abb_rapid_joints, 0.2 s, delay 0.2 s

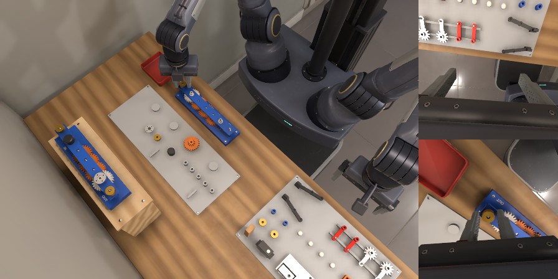R joints -16 9 -13 110 -20 64 150, 385 -242 71, 0 0 -100, -67 74 0, 30. L joints 11 -4 1 98 -20 83 -8, 342 354 170, 0 0 -100, 0 -100 0, 110. Torso joints 381. Base. Camera 723 279 990, -26 -32 -91, -71 70 -4
T_ROB_R: MoveAbsJ [-16.1,8.7,-13.1,109.8,-20.0,64.3,149.9], vmax, fine, tool0;
T_ROB_R: g_MoveTo 29.8;
T_ROB_L: MoveAbsJ [10.9,-4.4,1.3,98.1,-19.8,83.3,-7.8], vmax, fine, tool0;
T_ROB_L: g_MoveTo 110.0;
Set_torso [380.6];
Set_base [0.0,0.0,0.0];

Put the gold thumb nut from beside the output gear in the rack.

T_ROB_R: MoveAbsJ [-16.0,8.7,-13.1,110.0,-20.0,64.2,150.1], vmax, fine, tool0;
T_ROB_R: g_MoveTo 16.8;
